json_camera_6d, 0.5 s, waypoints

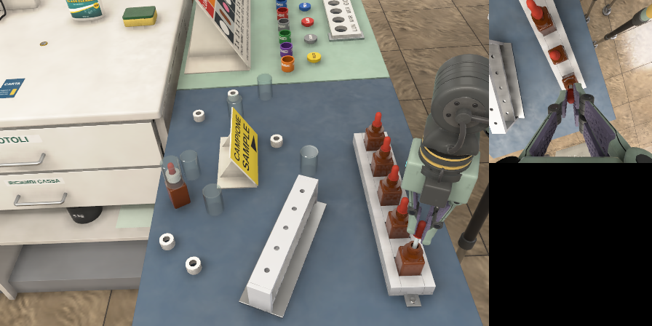R 268 94 683, 8 70 71, 92 23 -33, 10. Base. Camera 715, -8 -70 -71
{"arm": {"position": [0.268, 0.094, 0.683], "rotation": [0.393, -0.677, 0.622, 0.916, 0.231, -0.328], "gripper": 0.010}, "base": [0.000, 0.000, 0.000]}

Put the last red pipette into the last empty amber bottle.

{"arm": {"position": [0.269, 0.097, 0.687], "rotation": [0.394, -0.677, 0.622, 0.916, 0.232, -0.327], "gripper": 0.007}, "base": [0.000, 0.000, 0.000]}
